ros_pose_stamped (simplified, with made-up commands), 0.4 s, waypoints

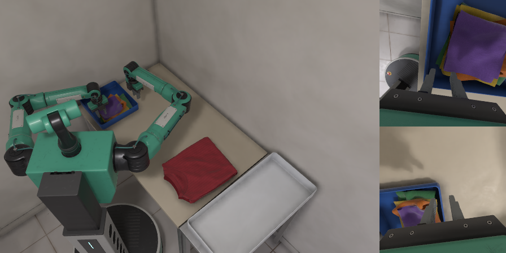R 669 -178 149, 0 0 -100, -76 -65 0, 29. L 586 37 79, 2 0 -100, 61 -79 1, 34. Base. Camera -671 -460 1543, 61 -2 -79, -3 -100 0
right_pose: {position: {x: 0.6688, y: -0.1782, z: 0.1492}, orientation: {x: -0.909, y: 0.416, z: 0.003, w: 0.001}}
right_gripper: {position: 0.0293}
left_pose: {position: {x: 0.5864, y: 0.0373, z: 0.0790}, orientation: {x: 0.947, y: 0.322, z: 0.009, w: 0.004}}
left_gripper: {position: 0.0337}
base: {forward: 0.0000, left: 0.0000, turn_left: 0.000}

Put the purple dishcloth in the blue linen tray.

right_pose: {position: {x: 0.6549, y: -0.1537, z: 0.1361}, orientation: {x: -0.902, y: 0.431, z: 0.003, w: 0.000}}
right_gripper: {position: 0.0323}
left_pose: {position: {x: 0.5764, y: 0.0454, z: 0.0945}, orientation: {x: 0.977, y: 0.207, z: 0.057, w: 0.017}}
left_gripper: {position: 0.0361}
base: {forward: 0.0000, left: 0.0000, turn_left: 0.001}
